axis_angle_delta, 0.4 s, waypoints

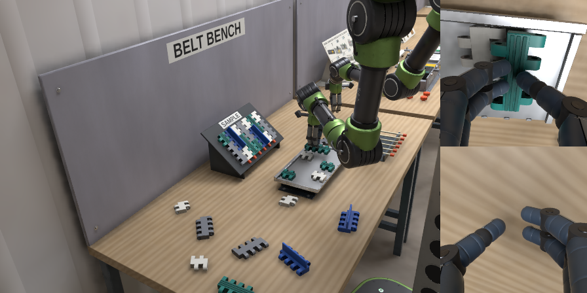R 626 -427 890, 0 -1 -100, -76 65 0, 16, tips 0 -17 145, 12 16 146, -12 16 146. L 437 -32 918, 0 -1 -100, 24 -97 1, 6, tips 0 11 146, 12 -11 147, -12 -11 147. Base. Camera -418 1143 1641, 70 -56 -45, -66 -75 -8

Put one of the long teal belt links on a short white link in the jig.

right position: 0.0 0.0 0.0; thumb: 0.0 0.0 0.0; index: 0.0 0.0 0.0; middle: 0.0 0.0 0.0
left position: 0.0 0.1 -1.3; gripper: 0.0; thumb: 0.0 -1.7 -0.8; index: 0.0 1.4 -0.6; middle: 0.0 1.4 -0.6
base: 0.0 0.0 0.0
